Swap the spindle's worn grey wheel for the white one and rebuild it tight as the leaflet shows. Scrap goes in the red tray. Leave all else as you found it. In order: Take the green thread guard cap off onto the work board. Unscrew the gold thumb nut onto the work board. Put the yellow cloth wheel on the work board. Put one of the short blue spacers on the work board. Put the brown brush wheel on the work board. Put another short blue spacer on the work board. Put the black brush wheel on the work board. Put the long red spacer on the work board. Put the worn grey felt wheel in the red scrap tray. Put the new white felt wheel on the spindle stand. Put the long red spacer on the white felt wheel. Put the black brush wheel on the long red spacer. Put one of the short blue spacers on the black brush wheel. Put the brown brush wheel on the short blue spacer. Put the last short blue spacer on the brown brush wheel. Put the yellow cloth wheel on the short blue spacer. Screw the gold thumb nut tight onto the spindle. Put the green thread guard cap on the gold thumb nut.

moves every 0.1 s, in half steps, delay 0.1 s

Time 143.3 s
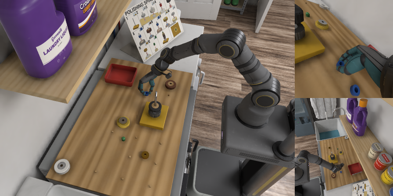C550 R503725442502596474400499491015t513525604i520552605m505552605e578634422

Rt501509498i499495499m500497499
R500502500500502500500t500503500i500498500m500499500
R500502500500504500500t500499500i500501500m500501500
R501500498500506500500t500499500i500501500m500502500
R501494498t500498500i500502500m500503500
R501478498t500498500i500503500
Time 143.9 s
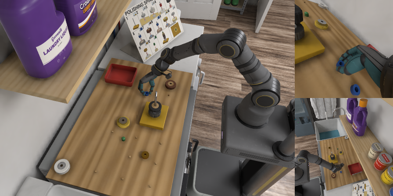C550 R503725442501597474400499493017t513523605i520554606m505552604e579634422

R500458500t500494500i500507500m500507501
R500424500t500489500i500512500m500512501
R501394498t500485500i500516500m500516501
R506368489t500482500i499517499m500518500
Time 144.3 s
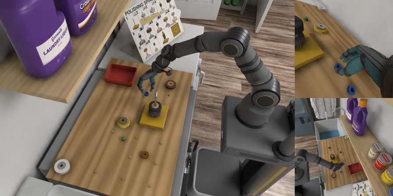C550 R503718442501597474400499494034t513516605i521563606m505562606e581631420

R511356476t500484500i499515500m500516500
R516354459498500499500t500490500
R520358438494500499500i500505500
R523374412488498498500
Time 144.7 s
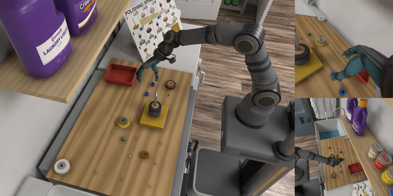C550 R505695437501596474400499494069t513498605i520580606m505580606e589623415

R527392394483496498500
R529420381479496497500
R531446382479496497500
R529468397480496498500
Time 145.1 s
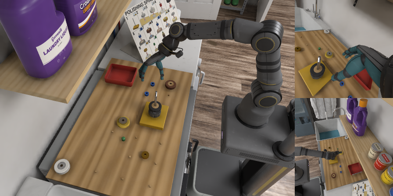C550 R509679421502594465400499493070t513498605i520581606m505580606e600617409

R523484421
R514492450491498500500
hold
hold
